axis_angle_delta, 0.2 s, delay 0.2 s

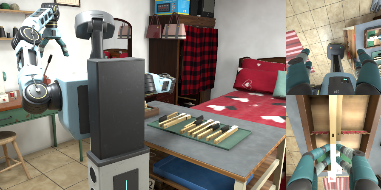R 489 -385 86, 0 0 -100, -98 -20 0, 7, tips 19 -12 130, 19 12 131, -19 11 130, -19 -12 130. L 475 60 429, 0 0 -100, 0 -100 0, 112, tips 19 66 131, 19 -66 131, -19 -66 131, -19 66 131. Base. Camera -874 406 520, 81 -54 -23, -56 -83 0

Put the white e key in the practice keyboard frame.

right position: 0.0 0.0 -0.4; rotation: -0.99 0.12 0.00 0.4; gripper: 0.0; thumb: 0.0 1.1 -0.4; index: 0.0 -1.9 -0.9; middle: 0.0 -1.7 -0.8; ring: 0.0 1.7 -0.8
left position: 0.0 0.0 0.0; rotation: -0.77 -0.60 -0.21 0.1
base: 0.0 0.0 0.0
